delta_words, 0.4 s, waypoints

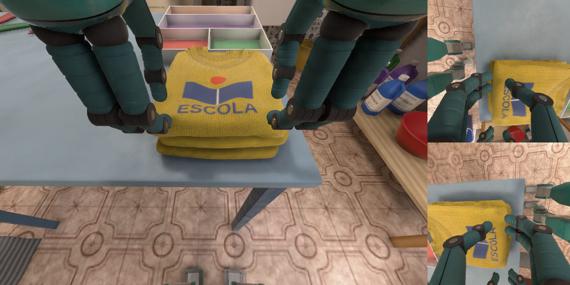R 77 110 136, 1 99 15, -1 15 -99, 20, tips 0 -19 145, 12 18 147, -12 18 146. L -64 110 132, 0 99 15, 1 -15 99, 20, tips 0 20 146, 12 -17 147, -12 -18 147. Base. Head 0 54. Camera 210, 0 81 58, 100 0 0

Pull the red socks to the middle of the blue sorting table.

R up 2 away 3 open 8t500496500i500505500m500505500 L up 2 away 3 tipaway 1 open 7t500504500i500495500m500496500 B500500500 E500499
